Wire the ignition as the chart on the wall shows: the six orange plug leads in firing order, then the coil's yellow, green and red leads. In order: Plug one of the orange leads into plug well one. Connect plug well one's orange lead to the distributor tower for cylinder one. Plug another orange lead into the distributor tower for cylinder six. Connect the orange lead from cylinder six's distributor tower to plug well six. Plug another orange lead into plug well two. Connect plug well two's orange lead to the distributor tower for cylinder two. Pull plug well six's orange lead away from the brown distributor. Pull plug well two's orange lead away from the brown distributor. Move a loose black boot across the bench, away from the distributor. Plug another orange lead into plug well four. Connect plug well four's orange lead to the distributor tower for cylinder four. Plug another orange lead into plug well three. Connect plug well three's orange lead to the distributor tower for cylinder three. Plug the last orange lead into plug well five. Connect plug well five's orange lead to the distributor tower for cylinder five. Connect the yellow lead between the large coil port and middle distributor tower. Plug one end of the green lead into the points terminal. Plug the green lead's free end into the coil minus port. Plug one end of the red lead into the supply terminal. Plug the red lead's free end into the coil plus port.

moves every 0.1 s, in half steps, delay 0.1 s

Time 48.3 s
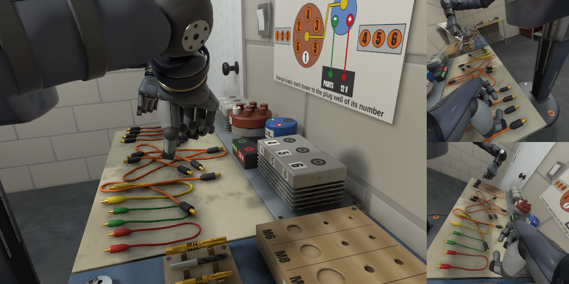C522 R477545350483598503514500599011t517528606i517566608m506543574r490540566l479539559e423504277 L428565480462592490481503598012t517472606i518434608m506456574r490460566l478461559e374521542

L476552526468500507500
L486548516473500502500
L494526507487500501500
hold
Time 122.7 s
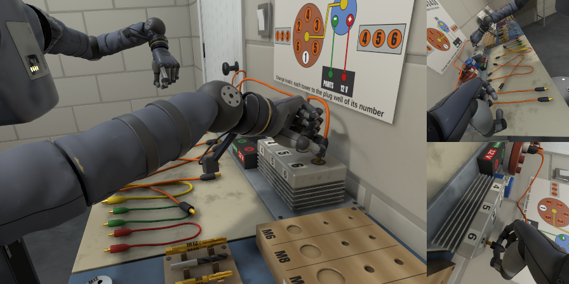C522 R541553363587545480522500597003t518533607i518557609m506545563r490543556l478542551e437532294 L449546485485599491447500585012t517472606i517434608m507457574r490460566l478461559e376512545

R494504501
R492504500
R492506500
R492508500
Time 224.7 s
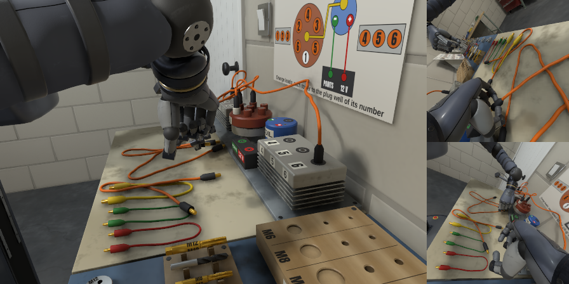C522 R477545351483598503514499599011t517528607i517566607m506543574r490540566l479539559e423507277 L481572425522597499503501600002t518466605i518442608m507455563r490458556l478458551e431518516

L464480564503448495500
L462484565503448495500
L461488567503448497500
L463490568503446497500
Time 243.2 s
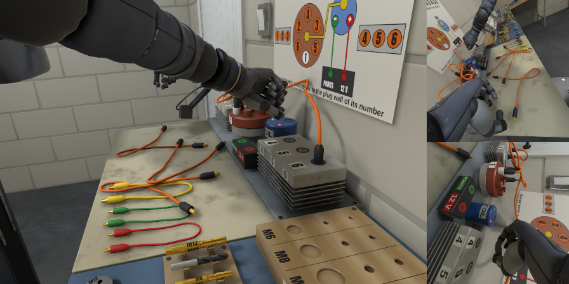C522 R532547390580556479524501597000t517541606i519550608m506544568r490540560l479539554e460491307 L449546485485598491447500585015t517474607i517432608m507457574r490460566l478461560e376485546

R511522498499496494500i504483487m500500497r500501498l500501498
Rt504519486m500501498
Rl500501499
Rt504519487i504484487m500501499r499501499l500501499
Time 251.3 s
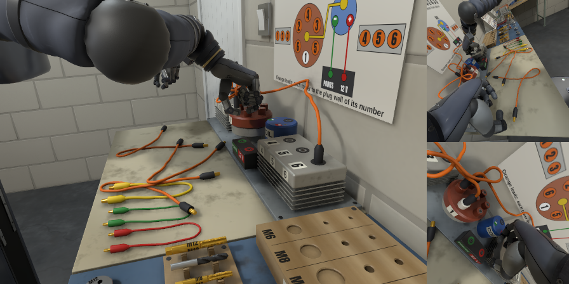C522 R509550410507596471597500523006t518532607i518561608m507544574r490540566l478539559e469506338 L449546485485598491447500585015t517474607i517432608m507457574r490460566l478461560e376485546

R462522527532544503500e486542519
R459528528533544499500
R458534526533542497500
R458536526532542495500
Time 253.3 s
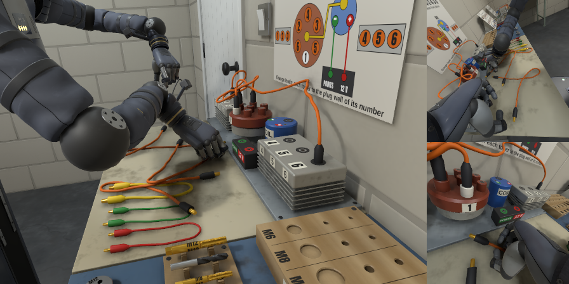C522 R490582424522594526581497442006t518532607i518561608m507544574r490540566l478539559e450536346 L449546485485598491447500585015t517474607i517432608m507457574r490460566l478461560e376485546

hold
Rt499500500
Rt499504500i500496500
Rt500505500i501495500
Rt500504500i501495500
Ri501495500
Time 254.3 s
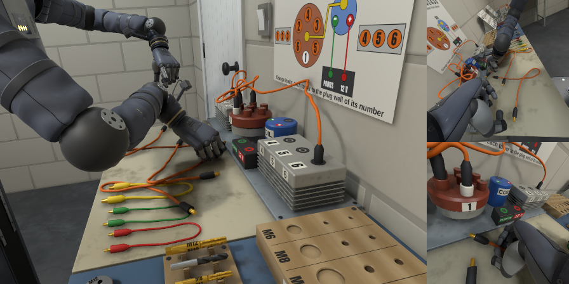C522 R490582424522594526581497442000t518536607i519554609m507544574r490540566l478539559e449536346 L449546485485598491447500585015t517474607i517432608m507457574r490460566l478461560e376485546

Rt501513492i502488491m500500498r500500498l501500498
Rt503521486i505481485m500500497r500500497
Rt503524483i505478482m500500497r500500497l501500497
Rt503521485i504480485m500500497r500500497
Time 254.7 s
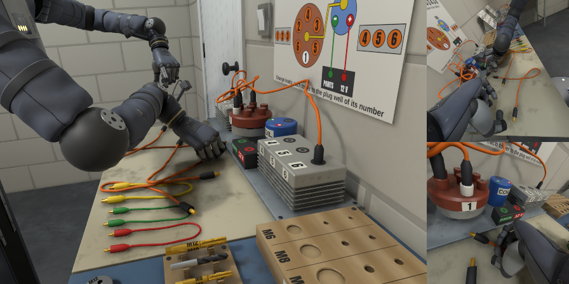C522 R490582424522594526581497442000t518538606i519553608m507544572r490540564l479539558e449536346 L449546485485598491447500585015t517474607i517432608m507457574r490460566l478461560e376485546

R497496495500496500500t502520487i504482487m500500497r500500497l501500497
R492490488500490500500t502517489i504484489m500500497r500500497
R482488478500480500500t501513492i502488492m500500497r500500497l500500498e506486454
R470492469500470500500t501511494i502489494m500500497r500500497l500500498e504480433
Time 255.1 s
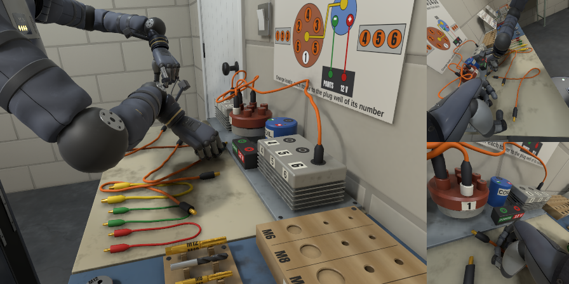C522 R489581422521594527584496447000t518538606i519552608m507544568r491540560l480539554e450535341 L449546485485598491447500585015t517474607i517432608m507457574r490460566l478461560e376485546

R462500459502460500500m500500497l500501498
R457508454502454500500m500500497r500501498
R468506467500466500500t501513493i502489493l500501499
R486502487t501512493m500501498r499501499l500501499
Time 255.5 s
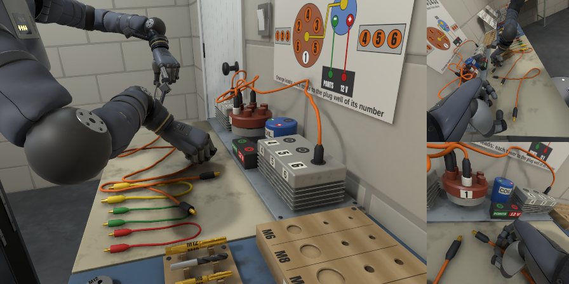C522 R480582414512594532596496473000t518537607i520553608m507544564r491540557l479540552e448530324 L449546485485598491447500585015t517474607i517432608m507457574r490460566l478461560e376485546

Rr499501499
Rl500501499
hold
Rt501509495i502493495m500500502r500501501l500500501
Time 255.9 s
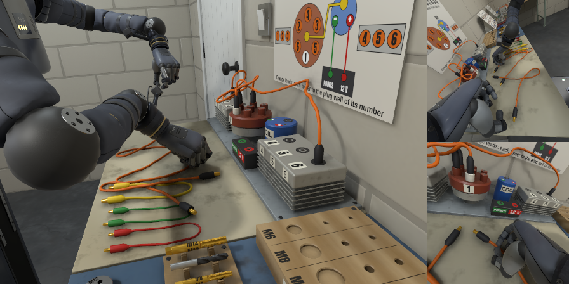C522 R480582414511594532597496476000t518537607i519553608m507545563r490541556l478541551e448530323 L449546486485598491447500585015t517474607i517432608m507457574r490460566l478461560e376485546

Rt500500499i500503498m499500504r500500502l501498503
Rt499492500i498512499m500497509r500499505l501498505
Rt499490500i498513500m500498508r500497506l500499507
Rt499491500i498510500m500500507r500500503
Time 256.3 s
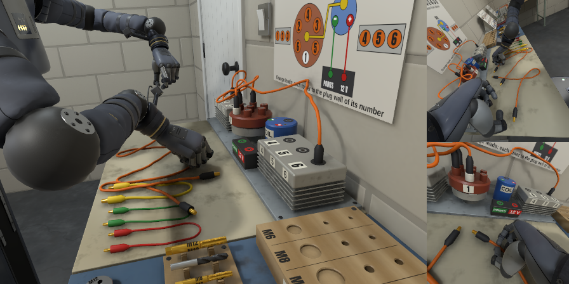C522 R480581413511594532597496476004t518533606i518561607m506543570r490540560l479539555e448530323 L449546485485598491447500585015t517474607i517432608m507457574r490460566l478461560e376485546

Rt500496500i499503500r500500502l500500503
Rt500499500r500500502
Rr500500502
R500488498r500500502
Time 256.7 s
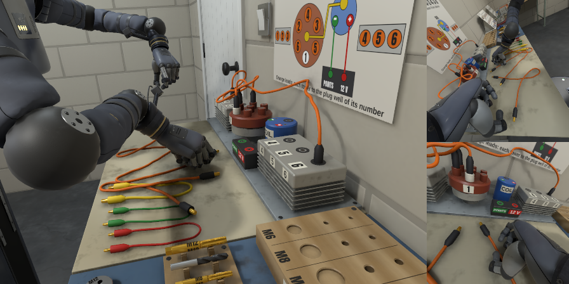C522 R480581413511594532597496476013t517527606i517566607m506544574r490540564l478539559e448530323 L449546485485598491447500585015t517474607i517432608m507457574r490460566l478461560e376485546

R499472496
R498454491e513482488
R496444489e517476487
R497458493e510484492
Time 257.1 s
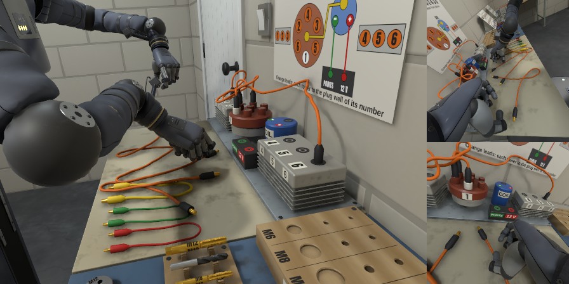C522 R479572412512594533597496476013t517527606i517566607m506544574r490540566l478539559e450527321 L449546485485598491447500585015t517474607i517432608m507457574r490460566l478461560e376485546

R498484498
hold
hold
R510494512504518501500
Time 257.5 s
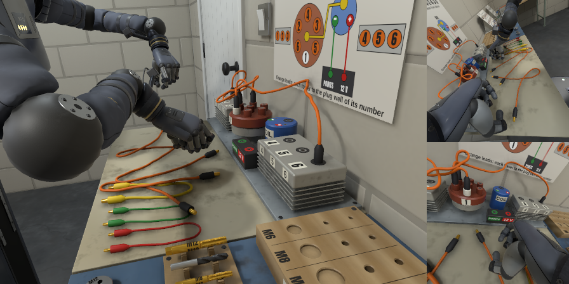C522 R479570412511594532597496476013t517527606i517566607m506544574r490540566l478539559e450526321 L449546485485598491447500585015t517474607i517432608m507457574r490460566l478461560e376485546

R519486525510536500500
R522484531511542498500
R522486531511544496500
R520488529509542496500e503522570
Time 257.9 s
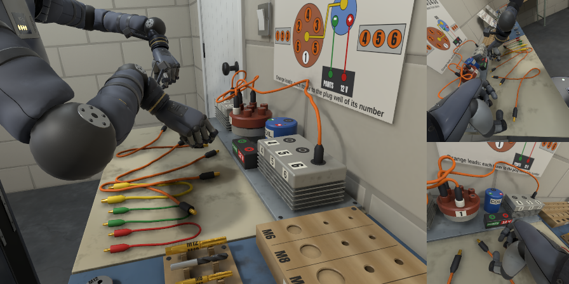C522 R483568417520592534588498453013t517527606i517566607m506544574r490540566l478539559e451531330 L449546485485598491447500585015t517474607i517432608m507457574r490460566l478461560e376485546

R517494526507540495500e502518566
R516506522505534495500e496518558
R511522517503528495500e488518547
R506540509501520494500e485518534
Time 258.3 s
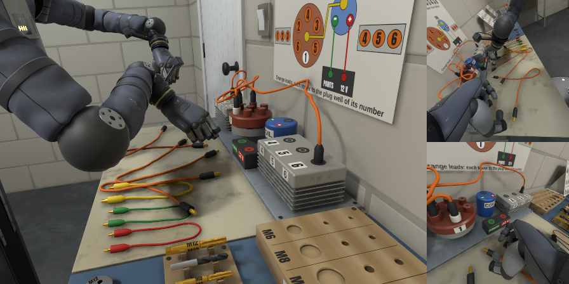C522 R488568422533589532571499430013t517527606i517566607m506544574r490540566l478539559e450535344 L449546485485598491447500585015t517474607i517432608m507457574r490460566l478461560e376485546

R503548507499514496500e483516523
R502534502498508498500e489510512
hold
hold
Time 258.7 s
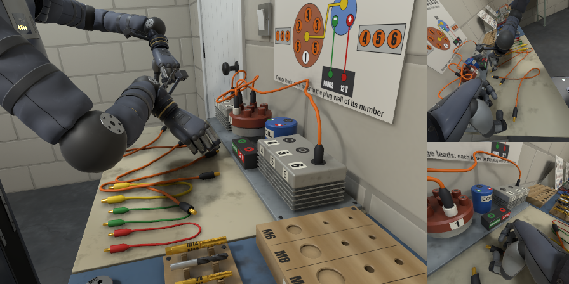C522 R488576423538588528564497424013t517527606i517566607m506544574r490540566l478539559e447538350 L449546485485598491447500585015t517474607i517432608m507457574r490460566l478461560e376485546

hold
R501516496508494490500
R501532494516490481500
R499534496
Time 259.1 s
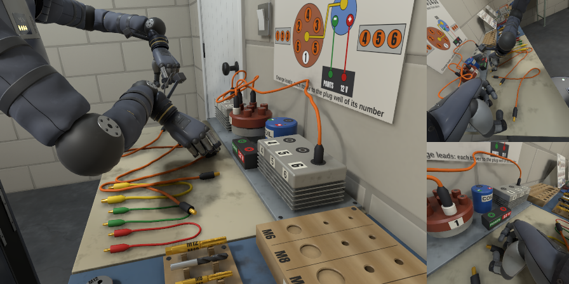C522 R489579423543584535567496426013t517527606i517566607m506544574r490540566l478539559e445540345 L449546485485598491447500585015t517474607i517432608m507457574r490460566l478461560e376485546

R500524498505498495500
R502514500
R500506500r500501501
hold
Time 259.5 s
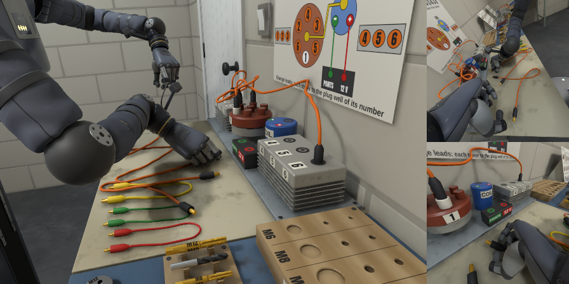C522 R489582423544582537568497426013t517527606i517566607m506544574r490540565l478539559e444540344 L449546485485598491447500585015t517474607i517432608m507457574r490460566l478461560e376485546

hold
hold
Rt500503500i500497500
Rt500505500i501495500
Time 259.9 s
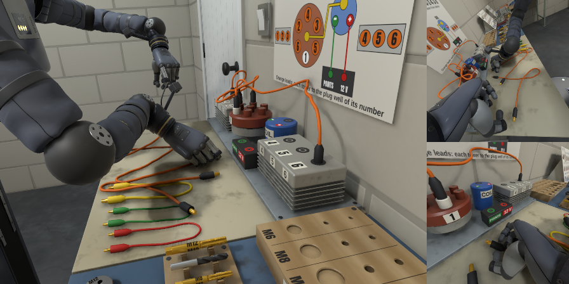C522 R489582423544582537568497426012t517528606i517566608m506544574r490540566l479539559e444540344 L449546485485598491447500585015t517474607i517432608m507457574r490460566l478461560e376485546

hold
Ri501495500
Rt500502500i500495500
Rt500497500i500495500
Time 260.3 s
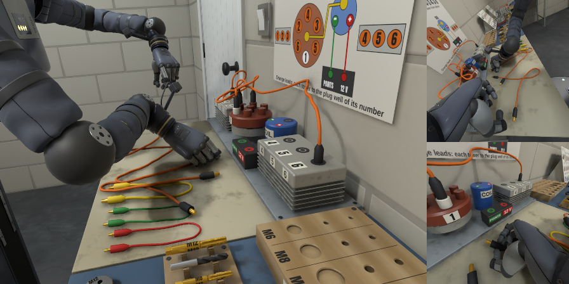C522 R489582423544582537568497426005t517532607i518560608m506544574r490540566l479539559e444540344 L449546485485598491447500585015t517474607i517432608m507457574r490460566l478461560e376485546

Rt501506497i501493497m500499499r500500499
Rt502516492i503485491m500500497r500500497l500500497
Rt503524486i505480485m500500497l501500497
Rt503523486i505479485m500500497r500500497
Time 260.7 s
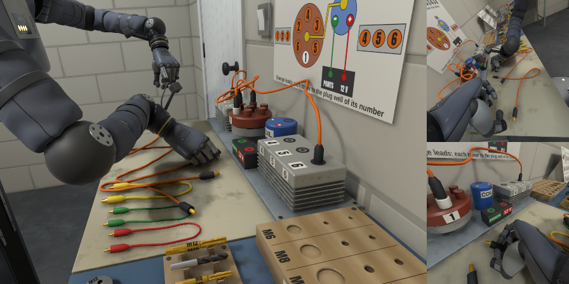C522 R489582422544582537568497426002t518534606i519558607m506544572r490540563l479539557e444540344 L449546485485598491447500585015t517474607i517432608m507457574r490460566l478461560e376485546

Ri504479485m500500497r500500497l501501498
R500500500500500500500m500500497l501500498
Rt503522486m500500497r500500497l500500498
Ri505478485m500500497l500500498
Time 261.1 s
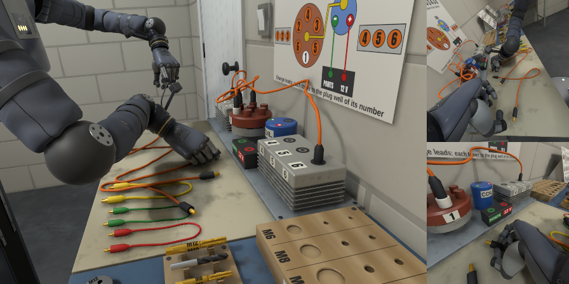C522 R489582422544582536568497426002t518534606i519558608m506544568r490540560l479540555e444540344 L449546485485598491447500585015t517474607i517432608m507457574r490460566l478461560e376485546

R500496500t503522486m500500497r500501497l500500498
R500490500
R500480500498496502500m500500497l500501498
R498474498495490505500m500501498r499501498e517484489
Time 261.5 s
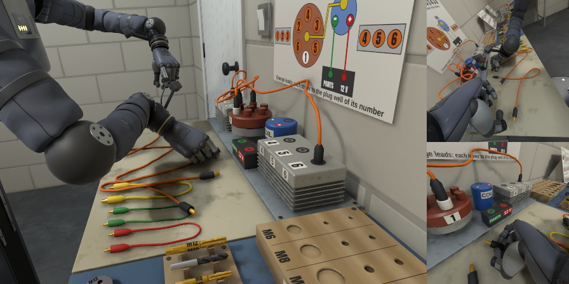C522 R489580423543583536568496427001t518535606i518558608m507544565r490541558l479540552e445540344 L449546485485598491447500585015t517474607i517432608m507457574r490460566l478461560e376485546

R499466496494482509500e525476479
R499460494489474512500
R500454492485464515500
R498452491480458516500m500500499r500501499l500501500
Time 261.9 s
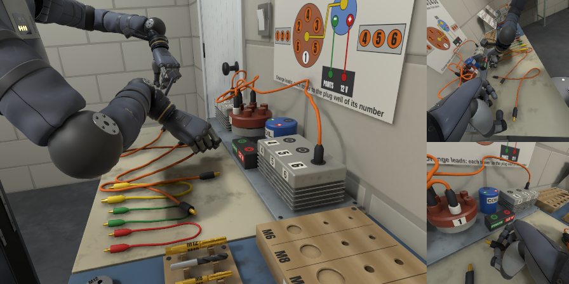C522 R488572421529589536581497442002t518535606i518558608m506545563r490542556l478541551e450534339 L449546485485598491447500585015t517474607i517432608m507457574r490460566l478461560e376485546

R498452491478458516500
R498452491477456513500e538448475
R498454489477456511500e538446475
R501458484475456511500
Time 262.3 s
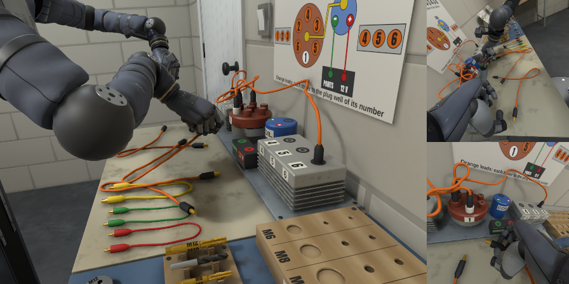C522 R487562419509596526596499471002t518535606i518558608m507545562r490543556l478542551e458523333 L449546485485598491447500585015t517474607i517432608m507457574r490460566l478461560e376485546

R507464477474456507500
R512468472472454504500
R516476465473454502500
R519480461474454498500
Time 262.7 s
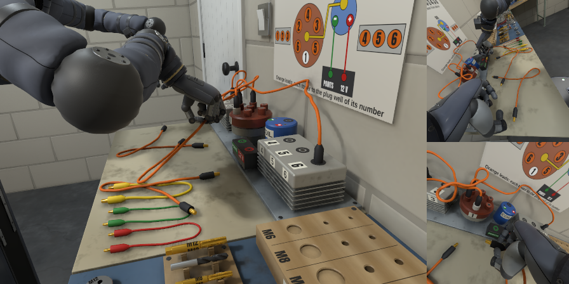C522 R489555412500600507600500505002t518535606i518558608m507545562r490543556l478542551e463513326 L449546485485598491447500585015t517474607i517432608m507457574r490460566l478461560e376485546

R517480461472454496500e508448461
R517480461473454494500
R515482460473454490500
R515484460474454488500
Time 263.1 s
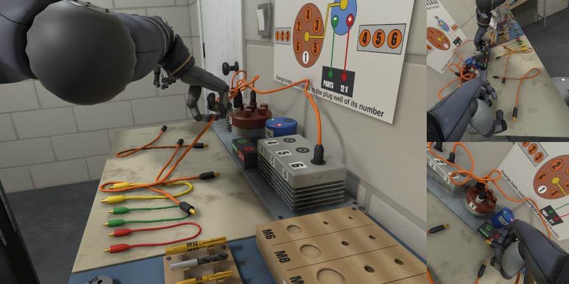C522 R492551404504599490594500535002t518535606i518558608m507545562r490543556l478542551e464505320 L449546485485598491447500585015t517474607i517432608m507457574r490460566l478461560e376485546

R517484461476454487500
R519484461477454485500
R526486467476458480500
R536488475474460476500
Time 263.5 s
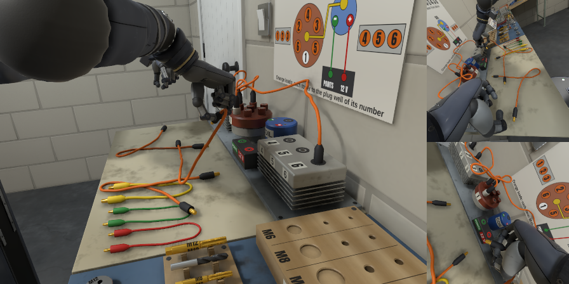C522 R498548394524594474574500567002t518535606i518558608m507545562r490543556l478542551e461496310 L449546485485598491447500585015t517474607i517432608m507457574r490460566l478461560e376485546

R551492482475462474500e499476487
R560494488476464470500e500482492
R567496492476466466500e500490498
R569498492477468462500e499494496
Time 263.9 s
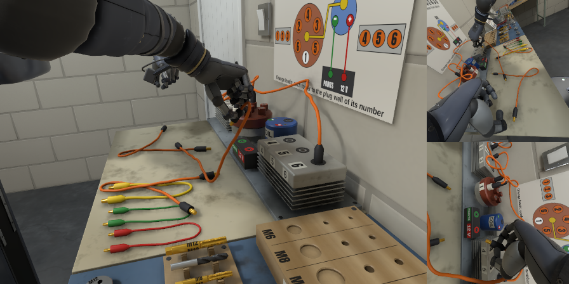C522 R511546391551580468553500585002t519535606i518558608m507545562r490543556l478542551e461493308 L449546485485598491447500585015t517474607i517432608m507457574r490460566l478461560e376485546

R571500493480468461500
R571502493484468462500
R565506493487470465500
R557510494491474467500
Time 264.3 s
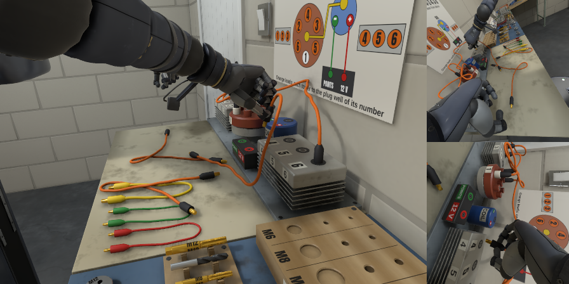C522 R527545390578557474532501595002t519535606i518558608m507545562r490543556l478542551e460493306 L449546485485598491447500585015t517474607i517432608m507457574r490460566l478461560e376485546

R540522494495482476500
R523530497497490485500
R510522500500494492500
R504508501
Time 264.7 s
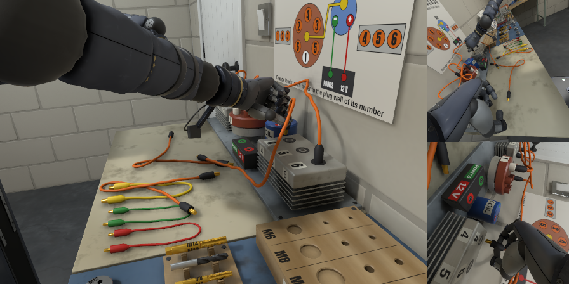C522 R534550390587546480523500597002t519535606i518558608m507545562r490543556l478542551e458498306 L449546485485598491447500585015t517474607i517432608m507457574r490460566l478461560e376485546

hold
hold
hold
hold
hold
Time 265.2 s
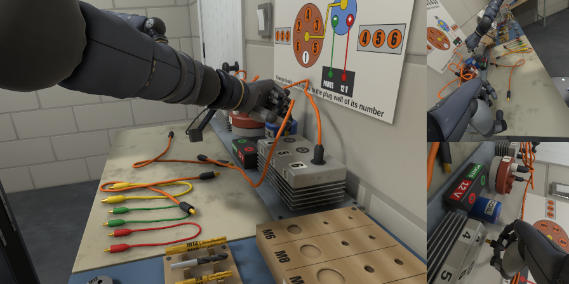C522 R534550390587546480522500597002t519535606i518558608m507545562r490543556l478542551e458499306 L449546485485598491447500585015t517474607i517432608m507457574r490460566l478461560e376485546

hold
hold
hold
hold
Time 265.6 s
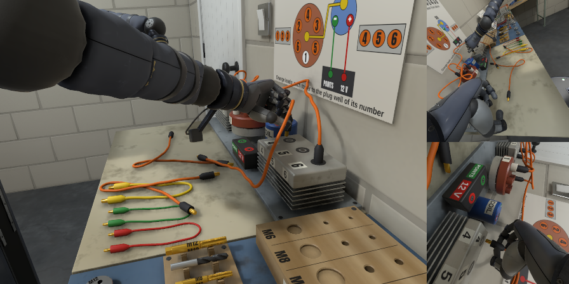C522 R534550390587546480522500597002t519535606i518558608m507545562r490543556l478542551e458499306 L449546485485598491447500585015t517474607i517432608m507457574r490460566l478461560e376485546

hold
hold
hold
hold
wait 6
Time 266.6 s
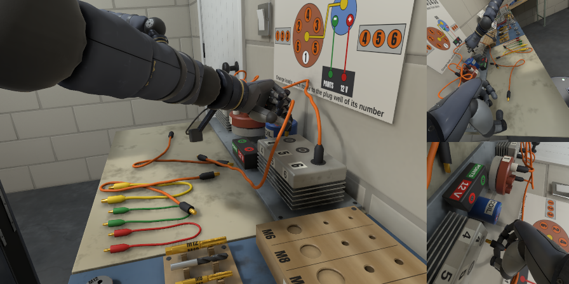C522 R534550390587546480522500597002t519535606i518558608m507545562r490543556l478542551e458499306 L449546485485598491447500585015t517474607i517432608m507457574r490460566l478461560e376485546

hold
Rt501522487i505477484
hold
hold
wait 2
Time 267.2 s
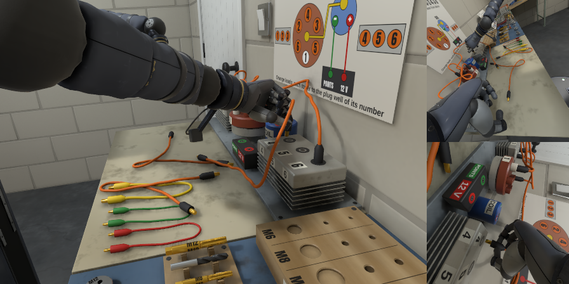C522 R534550390587546480522500597002t518535606i518558608m507545562r490543556l478542551e458499306 L449546485485598491447500585015t517474607i517432608m507457574r490460566l478461560e376485546

hold
hold
R505504497
R511508496
hold
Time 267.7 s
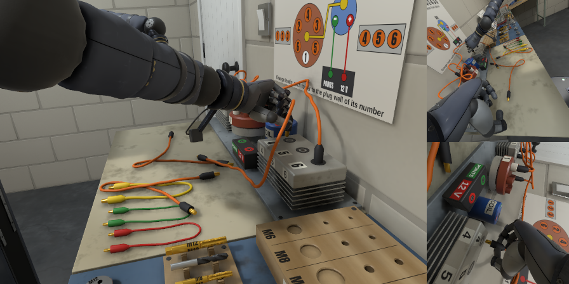C522 R535550389587546480523500597002t518535606i519558608m507545562r490543556l478542551e458499307 L449546485485598491447500585015t517474607i517432608m507457574r490460566l478461560e376485546

hold
R500500500
hold
hold
hold
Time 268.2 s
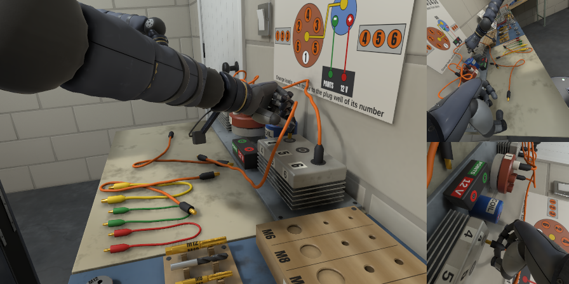C522 R536551389587546480522500597002t518535606i519558608m507545562r490543556l478542551e458499307 L449546485485598491447500585015t517474607i517432608m507457574r490460566l478461560e376485546

R500504498
R500508498
R500508500
R498508502
R496506499
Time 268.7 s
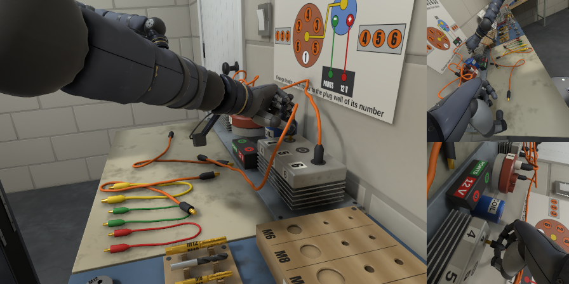C522 R536552389587546480522500597002t517535606i519558608m507545562r490543556l478542551e458500307 L449546485485598491447500585015t517474607i517432608m507457574r490460566l478461560e376485546

R496506499
R494506499
R494506499
R497506497
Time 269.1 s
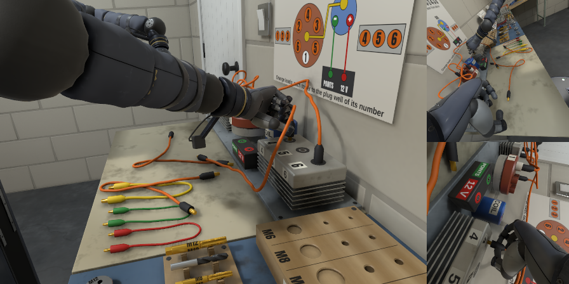C522 R535553390587546480522500597001t517535606i518558608m507545562r490543556l478542551e458501307 L449546485485598491447500585015t517474607i517432608m507457574r490460566l478461560e376485546

R498508498
hold
hold
hold
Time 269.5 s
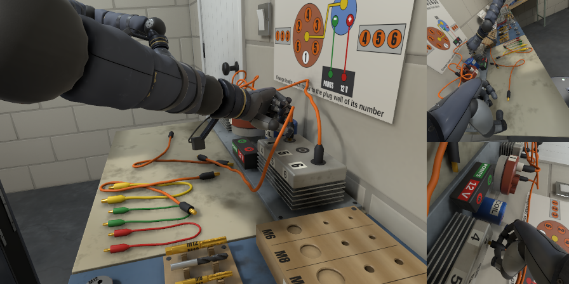C522 R535554390587546480523500597001t517535606i518558608m507545562r490543556l478542551e457501307 L449546485485598491447500585015t517474607i517432608m507457574r490460566l478461560e376485546

hold
hold
R496506501
R493510503
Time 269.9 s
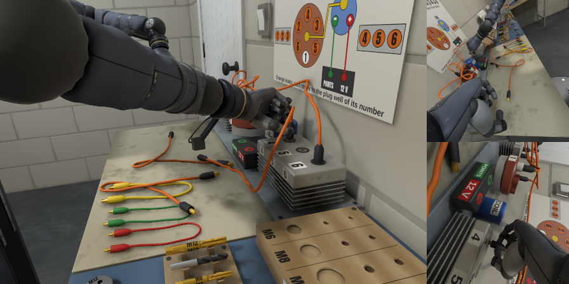C522 R535554390587546480523500597001t517535606i518558608m507545562r490543556l478542551e457501307 L449546485485598491447500585015t517474607i517432608m507457574r490460566l478461560e376485546

R492512500e503496503
R492512498e502496500
R495514495e497504497
R497516493
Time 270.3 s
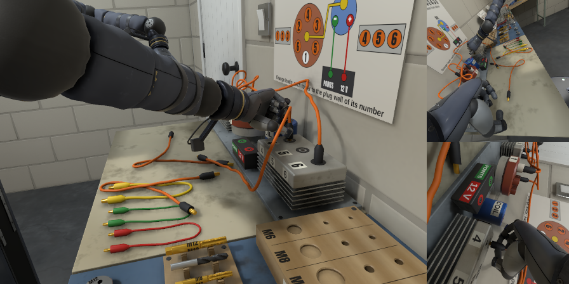C522 R535554390587545480523499597001t516535606i518559608m507545562r490543556l478542551e458501307 L449546485485598491447500585015t517474607i517432608m507457574r490460566l478461560e376485546

R499516494
R501518496
R498520498
R497520497
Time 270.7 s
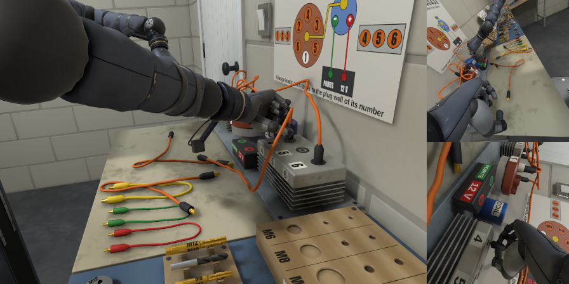C522 R535555390587545480523499597001t516535606i518559608m507545562r490543556l478542551e458502308 L449546485485598491447500585015t517474607i517432608m507457574r490460566l478461560e376485546

R495518497
R493518494
R495518493
R496518491
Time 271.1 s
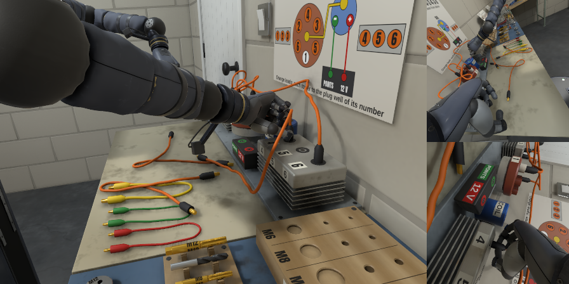C522 R535556390587545480523499597001t516535606i518559608m507545562r490543556l478542551e457502308 L449546485485598491447500585015t517474607i517432608m507457574r490460566l478461560e376485546

R497518493
hold
R497518495
Rt506521487i506477483
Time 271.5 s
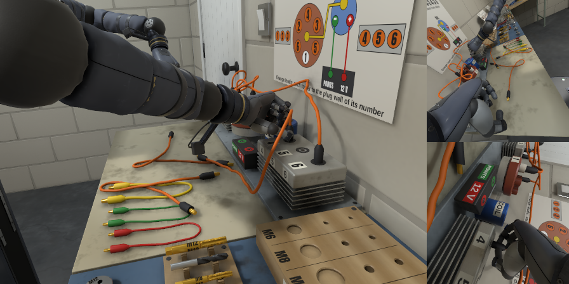C522 R535556390587545480523499597001t516535606i518559608m507545562r490543556l478542551e457502308 L449546485485598491447500585015t517474607i517432608m507457574r490460566l478461560e376485546

hold
hold
R497508495t503511495i503487493
R497500495t499500500i500499500
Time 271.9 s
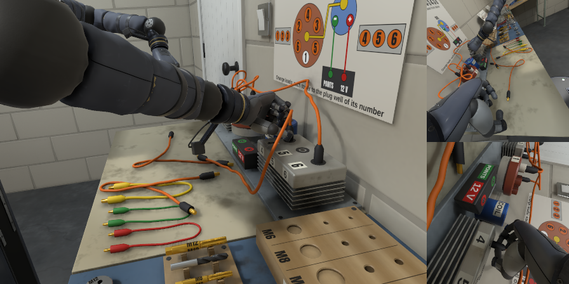C522 R535555390587545480523499597002t518535606i520559609m507545562r490543556l478542551e457502308 L449546485485598491447500585015t517474607i517432608m507457574r490460566l478461560e376485546

R497500495t498499500i498501500
R493502496t497497501i496502499
R484490499t499496500i499502499
R472476504t500494500i499505498m500499503r500499502l500499501
